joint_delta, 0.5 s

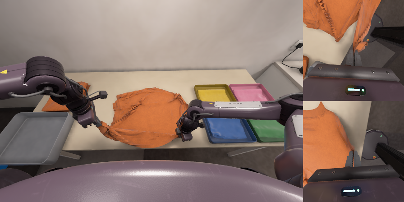R joints 73 47 -112 113 -61 -24 51, 337 -191 109, 0 0 -100, -98 -19 0, 2. L joints 127 68 -127 135 -77 13 89, 326 233 329, -7 -7 -100, -90 -42 9, 3. Torso joints 890. Base. Head 0 55. Camera 125 -16 794, 57 1 -82, 0 -100 -1

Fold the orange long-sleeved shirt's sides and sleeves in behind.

R498465509442504525565503 L433432459367583442540497 B500500500
